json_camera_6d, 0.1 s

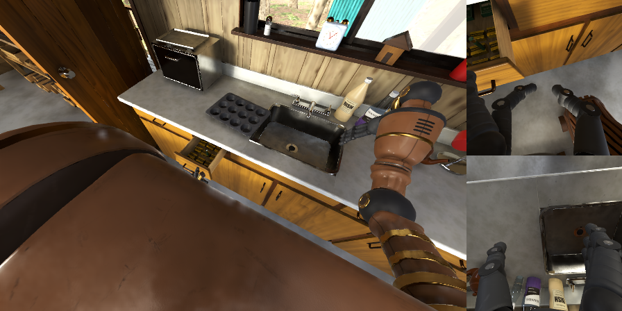R 522 -40 638, 0 55 84, -87 -41 27, 126, tips 0 -75 145, 23 74 147, 0 74 147, -23 74 147. L -128 153 807, 44 4 90, 66 67 -35, 25, tips 0 22 145, 23 -102 129, 0 -20 146, -23 -102 129. Camera 881, 0 -55 -84
{"right": {"position": [0.522, -0.040, 0.638], "rotation": [-0.486, 0.732, -0.477, -0.874, -0.407, 0.265], "gripper": 0.126, "thumb": [0.000, -0.075, 0.145], "index": [0.023, 0.074, 0.147], "middle": [0.000, 0.074, 0.147], "ring": [-0.023, 0.074, 0.147]}, "left": {"position": [-0.128, 0.153, 0.807], "rotation": [0.612, -0.744, -0.268, 0.657, 0.667, -0.352], "gripper": 0.025, "thumb": [0.000, 0.022, 0.145], "index": [0.023, -0.102, 0.129], "middle": [0.000, -0.020, 0.146], "ring": [-0.023, -0.102, 0.129]}}

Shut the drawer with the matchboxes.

{"right": {"position": [0.522, -0.041, 0.639], "rotation": [-0.486, 0.732, -0.477, -0.874, -0.407, 0.266], "gripper": 0.126, "thumb": [0.000, -0.075, 0.145], "index": [0.023, 0.074, 0.147], "middle": [0.000, 0.074, 0.147], "ring": [-0.023, 0.074, 0.147]}, "left": {"position": [-0.126, 0.189, 0.842], "rotation": [0.618, -0.736, -0.276, 0.644, 0.676, -0.359], "gripper": 0.025, "thumb": [0.000, 0.022, 0.145], "index": [0.023, -0.102, 0.129], "middle": [0.000, -0.021, 0.146], "ring": [-0.023, -0.102, 0.129]}}
